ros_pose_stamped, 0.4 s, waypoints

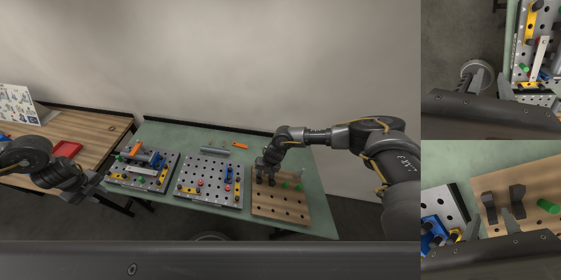R 468 -281 100, 0 0 -100, -19 -98 0, 47. L 310 449 227, 0 0 -100, 91 -42 0, 32. Base. Head 0 51. Camera 126 0 811, 63 0 -78, 0 -100 0
right_pose: {position: {x: 0.4679, y: -0.2806, z: 0.0995}, orientation: {x: 0.995, y: -0.097, z: 0.000, w: 0.000}}
right_gripper: {position: 0.0471}
left_pose: {position: {x: 0.3096, y: 0.4491, z: 0.2271}, orientation: {x: 0.842, y: 0.539, z: 0.001, w: 0.001}}
left_gripper: {position: 0.0319}
base: {forward: 0.0000, left: 0.0000, turn_left: 0.000}
head: {pan: 0.001, tilt: 0.892}

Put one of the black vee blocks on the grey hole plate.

right_pose: {position: {x: 0.4697, y: -0.2792, z: 0.0485}, orientation: {x: 0.995, y: -0.097, z: 0.001, w: 0.000}}
left_pose: {position: {x: 0.3095, y: 0.4493, z: 0.2270}, orientation: {x: 0.842, y: 0.539, z: 0.001, w: 0.001}}
